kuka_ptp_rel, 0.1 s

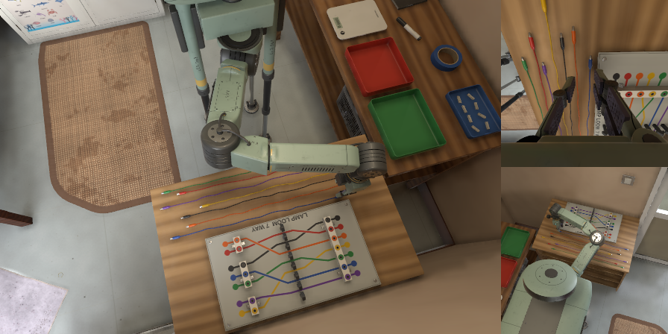R joints 28 106 -87 101 -73 90 -16, 684 205 100, 0 0 -100, 100 -2 0, 32. Torso joints 595. Base. Camera 851 -136 1038, -31 8 -95, 26 96 0

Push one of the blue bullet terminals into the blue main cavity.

PTP_REL {A1 -0.19, A2 -0.32, A3 -0.40, A4 -0.78, A5 -0.35, A6 -0.12, A7 -0.66}
